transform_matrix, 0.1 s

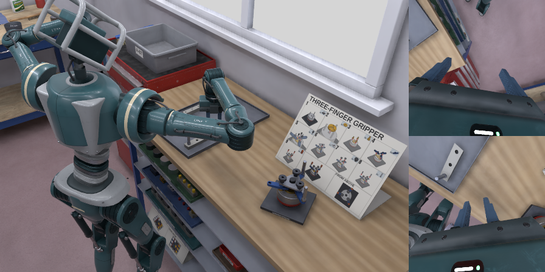R 336 -337 174, 0 -1 -100, 45 -89 0, 30. L 331 248 298, 0 0 -100, -42 91 0, 110. Base. Camera -762 -862 1023, 71 37 -60, 45 -89 -1
right matrix: 0.894 0.449 -0.001 0.336 0.449 -0.894 -0.005 -0.337 -0.003 0.004 -1.000 0.174; gripper: 0.030
left matrix: -0.907 -0.422 0.005 0.331 -0.422 0.907 0.001 0.248 -0.005 -0.001 -1.000 0.298; gripper: 0.110
base: 0.000 0.000 0.000

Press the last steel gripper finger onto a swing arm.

right matrix: 0.869 0.495 -0.004 0.340 0.495 -0.869 -0.001 -0.289 -0.004 -0.001 -1.000 0.168
left matrix: -0.907 -0.422 0.004 0.330 -0.422 0.907 0.000 0.249 -0.003 -0.002 -1.000 0.297
